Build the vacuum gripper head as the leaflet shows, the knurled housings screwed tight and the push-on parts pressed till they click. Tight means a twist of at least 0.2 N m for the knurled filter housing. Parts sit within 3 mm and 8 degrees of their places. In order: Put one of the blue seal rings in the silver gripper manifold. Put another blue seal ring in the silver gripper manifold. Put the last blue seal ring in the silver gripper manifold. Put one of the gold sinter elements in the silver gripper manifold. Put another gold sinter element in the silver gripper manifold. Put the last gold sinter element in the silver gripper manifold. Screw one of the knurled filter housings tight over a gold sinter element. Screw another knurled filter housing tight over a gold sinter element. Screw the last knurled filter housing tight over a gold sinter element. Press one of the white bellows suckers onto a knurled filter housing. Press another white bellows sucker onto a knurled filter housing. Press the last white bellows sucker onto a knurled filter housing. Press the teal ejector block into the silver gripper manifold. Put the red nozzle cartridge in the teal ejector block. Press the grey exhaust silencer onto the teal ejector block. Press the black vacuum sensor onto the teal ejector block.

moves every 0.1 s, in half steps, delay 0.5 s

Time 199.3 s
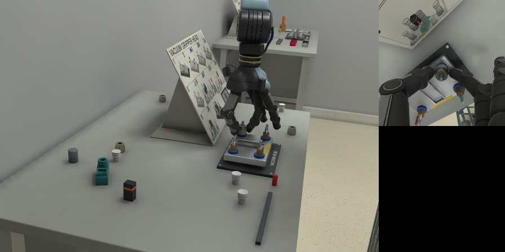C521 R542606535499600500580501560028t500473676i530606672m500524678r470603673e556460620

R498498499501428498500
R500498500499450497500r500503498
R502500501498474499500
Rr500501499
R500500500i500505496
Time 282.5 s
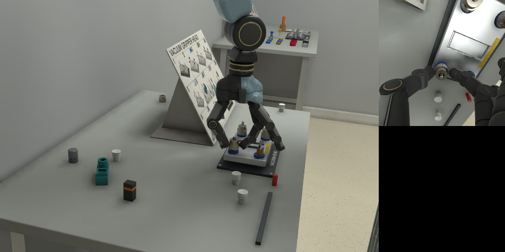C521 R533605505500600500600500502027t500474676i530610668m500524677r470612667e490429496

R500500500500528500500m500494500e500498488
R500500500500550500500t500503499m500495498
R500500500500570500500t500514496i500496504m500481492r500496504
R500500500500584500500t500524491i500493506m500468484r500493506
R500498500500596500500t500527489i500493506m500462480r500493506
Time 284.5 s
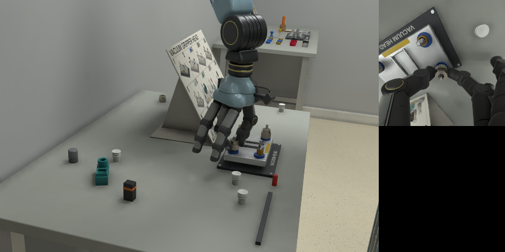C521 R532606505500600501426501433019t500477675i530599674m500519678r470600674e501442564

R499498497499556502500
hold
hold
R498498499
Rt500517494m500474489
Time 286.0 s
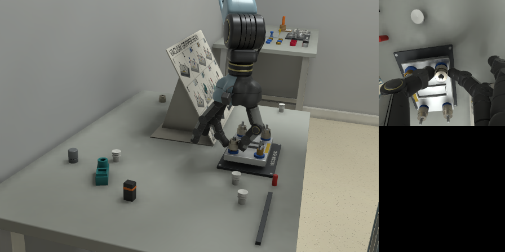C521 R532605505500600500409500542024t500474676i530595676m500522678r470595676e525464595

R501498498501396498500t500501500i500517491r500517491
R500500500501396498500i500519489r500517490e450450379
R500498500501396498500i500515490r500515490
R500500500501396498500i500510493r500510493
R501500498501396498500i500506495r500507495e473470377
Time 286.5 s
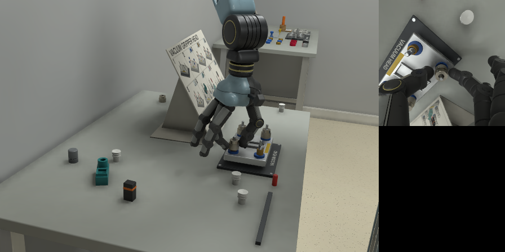C521 R532605505499600500411500455028t500472676i530595676m500523678r470595676e505446571

R500498500501396498500
R503498502500396500500i500504497
R502498501502396501500e492488385
R500500500502398501500r500502498
R500500500503398499500i500503497r500503497
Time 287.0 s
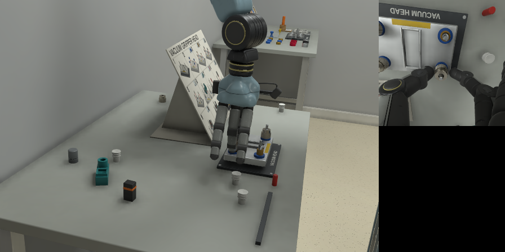C521 R533605505500600500486500401029t500473676i530618663m500525678r470617663e493434540

R500500500503396499500e505496386
R501500498502404501500r500503498e510504394
R502502501500426500500i500501499e514510399
R501502503501452498500i500501499e516508407
R500500500502478501500
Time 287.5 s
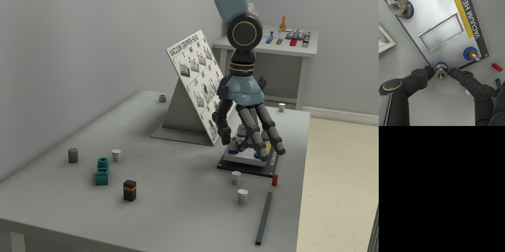C521 R533605505500600500573500431029t500473676i530622659m500525678r470621660e489429511

hold
R501500503500502500500
R501500503
hold
Rt500502500m500498500
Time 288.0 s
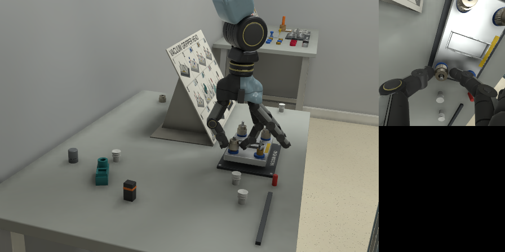C521 R533606505500600500600500499029t500473676i530624657m500525678r470625657e492430485

R500500500500504500500t500505500m500495500e501498491
R500500500500512500500e503500485
R500498500500522500500t500499500m500495500
R500498500500538500500t500506498i500499501m500490497
R501500503500570500500t500516494i500494505m500476490r500496503
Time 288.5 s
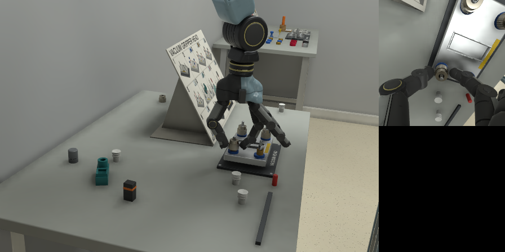C521 R533605505500600500600500502029t500473676i530624657m500525678r470625657e492430483

R500500500500596500500t500526489i500493506m500464481r500493506
R500500500500608500500t500526488i500492506m500463480r500493506
R500498500500612500500t500526488i500492506m500462480r500492506e490496613
R500498500499612502500t500526489i500492506r500492506
R500498500499610502500i500492505r500492506
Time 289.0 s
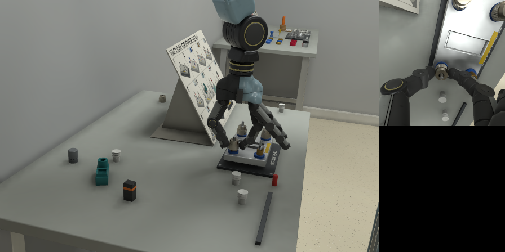C521 R533605505500600500599500485023t500475676i530624657m500521679r470625657e492430484

R500498500499608502500i500492505r500492505e505510620
R500498500497608501500i500492505r500492505
R500498500497610501500i500492505e519524627
R500500500498610499500i500492504r500494503e525526626
R501500498500608500500i500493503
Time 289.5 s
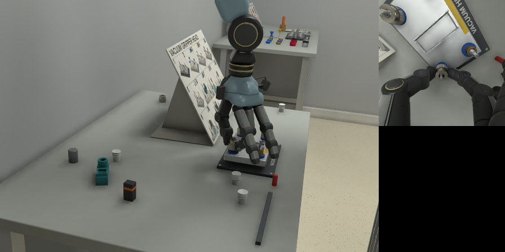C521 R533606505500600501545501411019t500477675i530613666m500520677r470614666e489429509

R500498500499608502500i500494503r500496502e543544638
R500498500499610502500r500495502
R500500500497610501500e564562636
R500500500499608502500e571568628
R500498500499608502500r500497501e582574626
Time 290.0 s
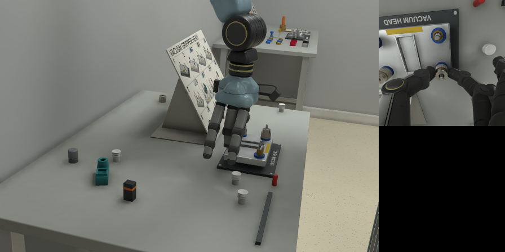C521 R532606505500600501449501414019t500477675i530601674m500520677r470603672e493434540

R500500500499610502500
R500500500499596502500e584574594
R498498499499556502500
hold
hold
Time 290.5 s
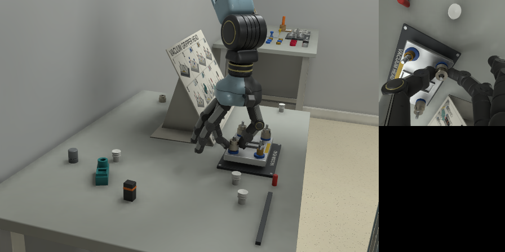C521 R533606505500600501401501486019t500477675i530595676m500520677r470597675e506447574

hold
R498500499500490500500t500517493m500474489
R498500499500482500500t500504499m500494498
R498500499500476500500t500499500m500501500
R498498499500466500500
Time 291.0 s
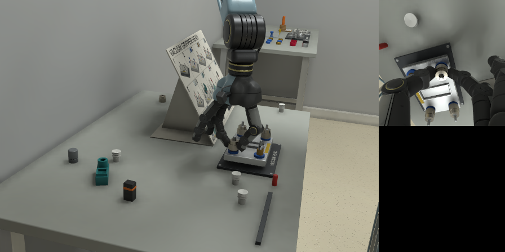C521 R533606506500600500418500558019t500477675i530595676m500520677r470594676e522462593

R498498499500438500500t500499500e449456443
R501500498500410500500m500500499
R500500500500396500500t500498500m500502500e423428394
R500500500501394498500t500499499e430432389
R500498500501396498500t500499499
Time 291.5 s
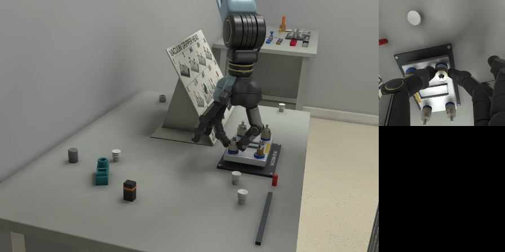C521 R533606505500600500413500550022t500476676i530595676m500521678r470594676e519459590

R500498500501396498500
R501500498501396498500e451452367
R499498497501396498500i500515492m500501500r500514493
R500498500500396500500t500500501i500517491r500516492e470466378
R499498502500396500500i500514492m500501500r500514492e478474380
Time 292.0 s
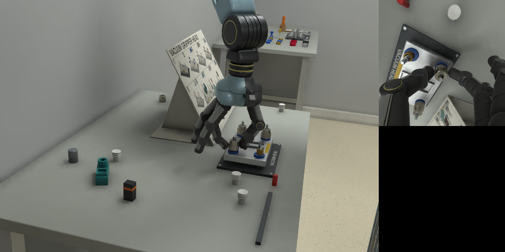C521 R533606505500600500403500476027t500473676i530595676m500523678r470594676e504445569

R502500501503396499500r500507496e483480381
R502500501503396499500t500501500i500504497r500505497
R503500499503396499500i500508494m500501500r500508494
R500500500500396500500i500509493r500509493e499492389
R500500500500396500500i500509493r500509493e504496392
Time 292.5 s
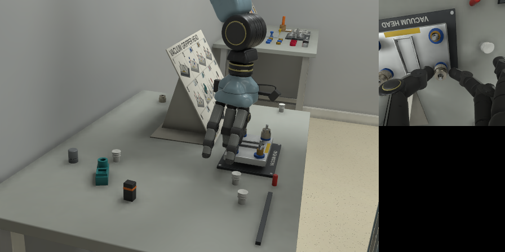C521 R532605505500600500463500407028t500472675i530606671m500524678r470605671e492433537

R502500501503396499500r500506495e508500393
R502500501503396499500i500503497r500503497
R500500500502402501500i500501499r500502498
R500500500500422500500i500502498
R500500500500448500500i500505496e521512411
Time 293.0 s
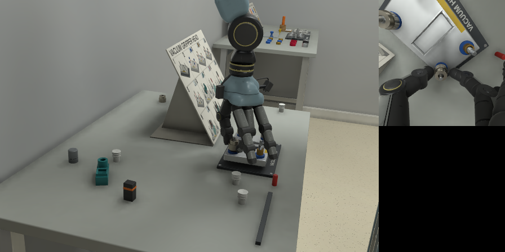C521 R533605505500600500555500417029t500473676i530618663m500525678r470617663e489429508

R500500500500474500500i500504496
Ri500502498
R500500500502500501500
hold
hold
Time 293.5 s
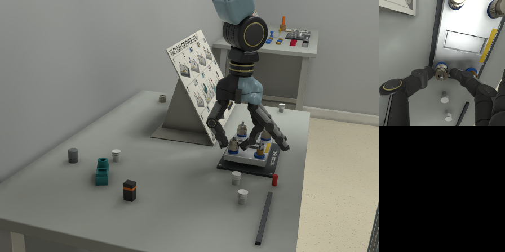C521 R533606505500600500599500485029t500473676i530621660m500525678r470624658e493430483

R500500500500504500500t500502500m500499500
R501500503500510500500t500505500m500495500
R501500503500520500500t500505500
R500500500500534500500t500505500m500495500
R500500500500564500500t500505498i500499501m500494498e484490568
